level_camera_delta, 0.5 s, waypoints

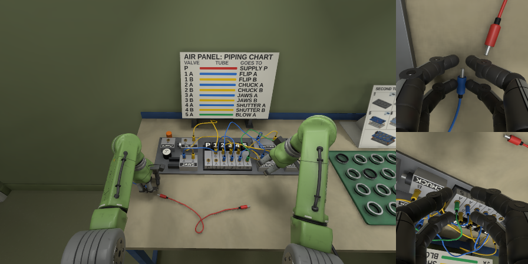R 257 583 399, -15 95 26, -86 0 -50, 21, tips 18 -19 146, 18 18 146, -18 19 146, -18 -18 146. L -187 724 396, 17 99 -1, -8 0 -100, 7, tips 18 12 147, 18 -12 147, -18 -13 147, -18 13 147. Base. Head 0 46. Camera 743, 0 72 70, 100 0 0

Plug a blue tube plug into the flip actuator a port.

R500500500501502500500t500500500i500499500m500500500r500500500 L500501500500500500499t500500500i500500500m500503499r500498499 B500500500
